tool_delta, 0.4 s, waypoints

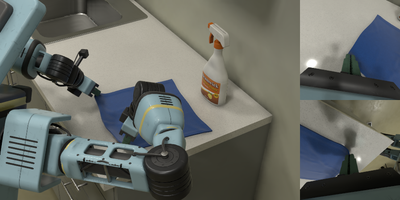R -55 968 1041, -31 94 13, -39 1 -92, 3. L -169 968 1284, 43 77 48, 74 1 -68, 4. Camera 1007, 1 61 79, 100 -1 0

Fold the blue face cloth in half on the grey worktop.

R498500494500500500501 L504501495500500500502
